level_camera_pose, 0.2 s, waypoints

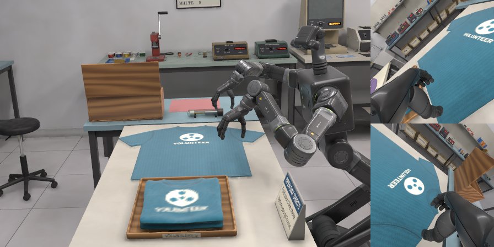R 173 646 2323, 0 100 0, -99 0 10, 66, tips 15 7 124, 21 87 126, 4 88 125, -12 88 122, -27 92 108. L 171 635 1832, 1 100 0, 99 -1 -10, 66, tips 15 -7 124, 21 -87 125, 4 -88 125, -12 -89 122, -27 -92 108. Base. Camera 783, -1 30 95, 100 4 0
R543662831500600500401500510066t500500500i500500500m500500500r500500500l500500500 L543659708501600500599499490066t500500500i500500500m500500500r500500500l500500500 B500500500

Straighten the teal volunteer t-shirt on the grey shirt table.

R541665835500600500400500506052t501517499i500492500m500495500r500495500l500493501 L540663703500600500600500494052t501483499i500508500m500505500r500506500l500507501
